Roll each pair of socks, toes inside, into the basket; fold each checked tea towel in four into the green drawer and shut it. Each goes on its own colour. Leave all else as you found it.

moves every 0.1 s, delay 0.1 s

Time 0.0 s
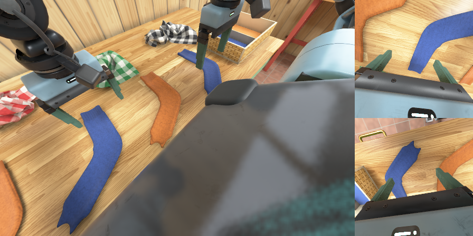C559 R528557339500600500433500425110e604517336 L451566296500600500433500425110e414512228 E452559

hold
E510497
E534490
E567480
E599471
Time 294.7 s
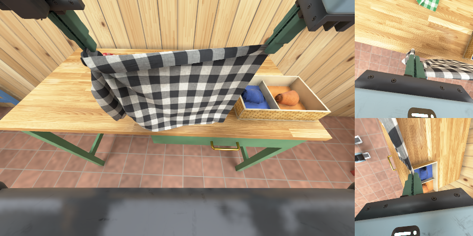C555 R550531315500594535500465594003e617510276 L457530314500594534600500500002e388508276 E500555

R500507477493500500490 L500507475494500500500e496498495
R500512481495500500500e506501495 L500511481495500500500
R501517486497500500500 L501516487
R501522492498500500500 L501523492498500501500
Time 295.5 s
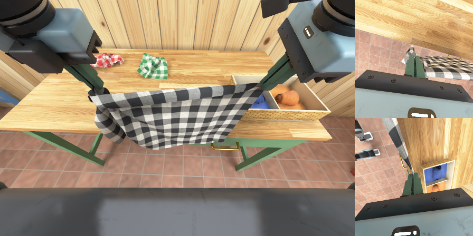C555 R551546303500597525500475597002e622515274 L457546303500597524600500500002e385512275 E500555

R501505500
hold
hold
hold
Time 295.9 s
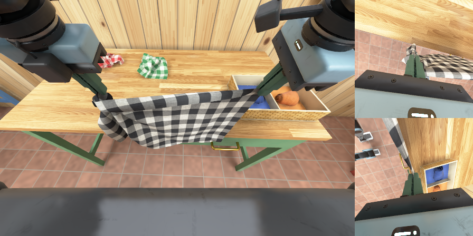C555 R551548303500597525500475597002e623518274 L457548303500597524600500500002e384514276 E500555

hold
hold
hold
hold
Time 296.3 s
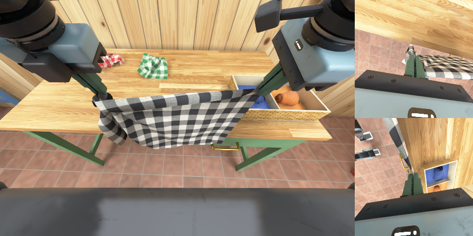C555 R551548303500597525500475597002e623518274 L457548303500597524600500500002e384514276 E500555

hold
hold
hold
hold
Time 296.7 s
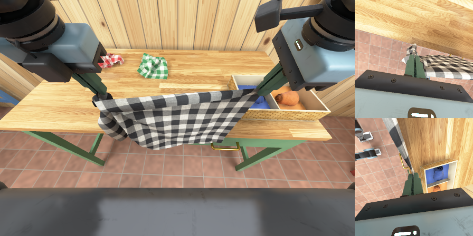C555 R551548303500597525500475597002e623518274 L457548303500597524600500500002e384514276 E500555

hold
B505500500
B517500500
B532500499
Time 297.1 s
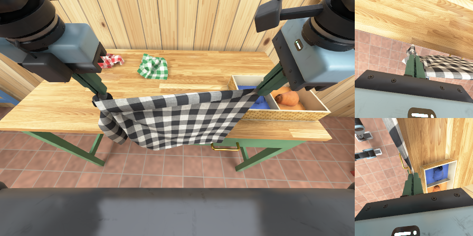C554 R551548304500597525500475597002e623518274 L457548303500597524600500500002e384514276 E500555

B545500499
B553500499
B556499498
B553499498
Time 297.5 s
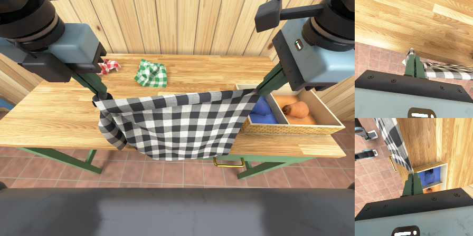C555 R551548303500597525500475597002e623517270 L457548303500597524600500500002e384514272 E500555

L500500499 B545500499
B532500500
B517500500
hold
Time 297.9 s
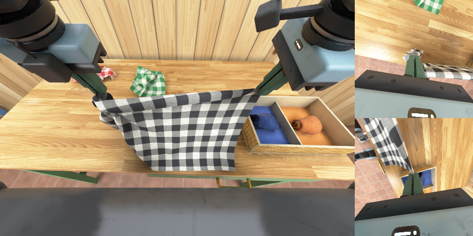C555 R551549303500597524500476597002e623517271 L457548303500597524600500500002e384514274 E500555

hold
R500499498
hold
hold
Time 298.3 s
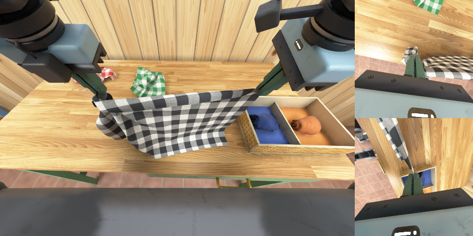C555 R551548303500597525500475597002e623518274 L457548303500597524600500500002e384514276 E500555

hold
hold
hold
hold
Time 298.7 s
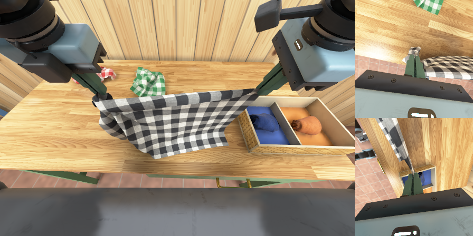C555 R551548303500597525500475597002e623518274 L457548303500597524600500500002e384514276 E500555

hold
hold
R500511506 L498510506
R500521512 L497520512499500500500
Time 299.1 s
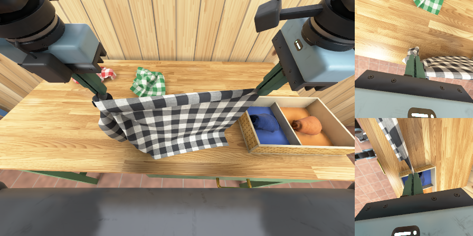C555 R551549304500597525500475597002e623518274 L457548304500597524600500499002e384514276 E500555

R500525515499500500500 L498525515
R500523515 L499525515
R500523514499500500500 L499526513499500500500
R499523514499500500500 L499525512
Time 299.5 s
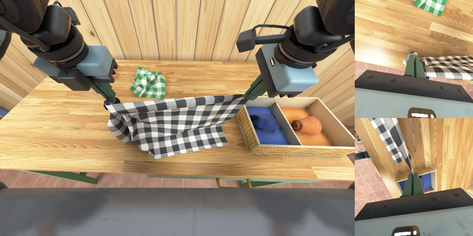C555 R551559310500597524500476597002e623523276 L457559310500597523600500500002e383520277 E500555

R499524513 L498525513
R499524513499500500500 L497524514500500501500
R499524514e498509504 L497523514499500501500e499509502
R498524516e497508504 L498524514e501509503
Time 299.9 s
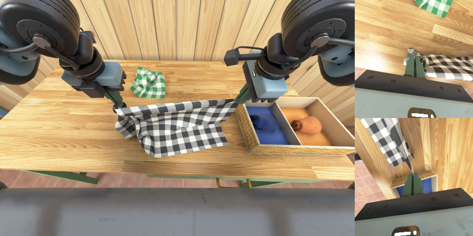C555 R551570316500598522500478598002e622529278 L456570315500598522600500501002e383526279 E500555

R499523516499499500500 L499523515e501511504
R500522516 L499522516499500500500e502510504
R501520517 L498520517
R502521517499500500500 L497520518
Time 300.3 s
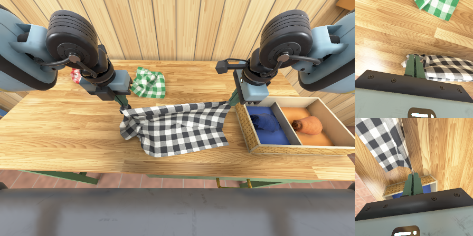C555 R550579322500598521499479598002e620532280 L455579322500598520600500501002e384529280 E500555

R501520518 L499520519
R500520520 L500521519499500500490
R500520521499501500500 L500520518
R500520520 L499520518
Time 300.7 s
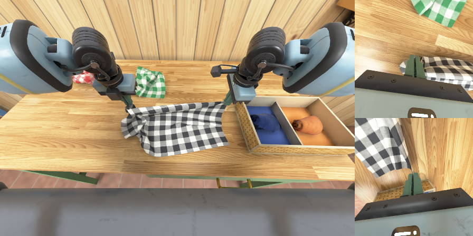C555 R550588330500598519499481598002e618537282 L455588330500598519600500501002e387534283 E500555

R501520520 L500519519500501500500
R501520521 L500519520499501501500
R501520521499500500500 L501518521
R500518521e488504508 L501518521499500500500
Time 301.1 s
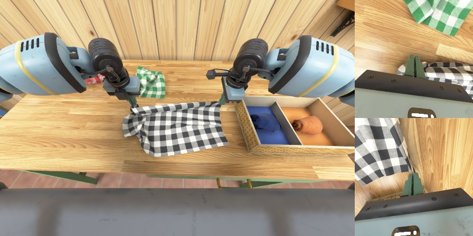C555 R550597339500598518500482598002e614541285 L455596338500598518600500501002e390538286 E500555

R500517521499500499500 L500517522498500500500
R500515522498500499500 L499516523
R500515523498500500500 L500516524499501500500
R500514523499500500500 L501515523499501500500
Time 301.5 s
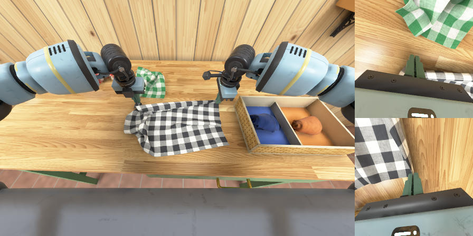C555 R550604348500599515500485599002e609544289 L455604348500599515600500501002e396542290 E500555

R500509514 L501509514499500500500
R500502505500500500500 L500503505
hold
hold
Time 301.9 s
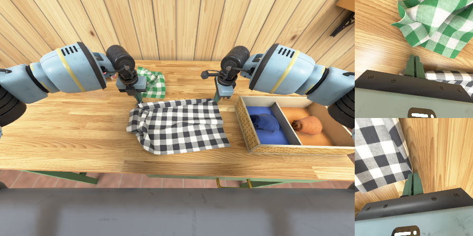C555 R549607353500599515499485599002e604546291 L455607353500599514600500501002e400544292 E500555

hold
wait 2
L500500500500500500515
L500501500500500500509
hold
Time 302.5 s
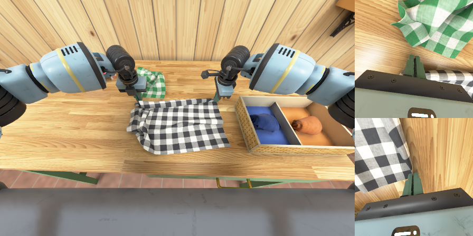C555 R550607353500599515500485599002e604546291 L455607353500599514600500501011e400545292 E500555

L500500500
L500499500500500500512
hold
hold
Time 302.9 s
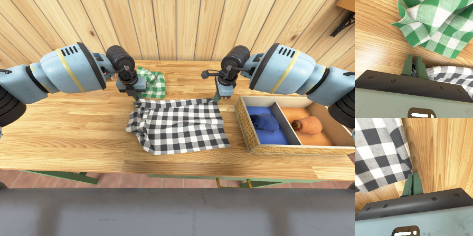C555 R550607353500599515500485599002e604546291 L455607353500599514600500501017e400545292 E500555

hold
hold
hold
L500500500500500500511
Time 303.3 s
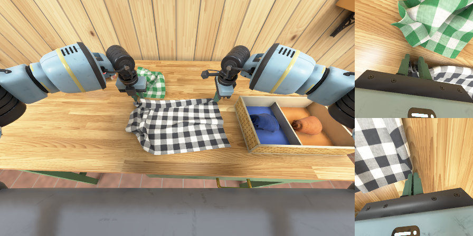C555 R550607353500599515500485599002e604546291 L455607353500599514600500501023e400545292 E500555

L500498500
L499495500500499500500
L499490500499492499500
L498486500498484498500
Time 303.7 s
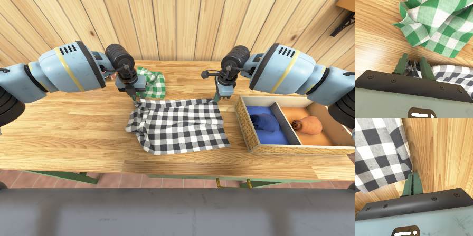C555 R550607353500599515500485599002e604546291 L455605353500599513600500503034e400544292 E500555

L497483499498481498500
L497484499498481498500e500490500
L497489498498481499500
L498494497498481499500
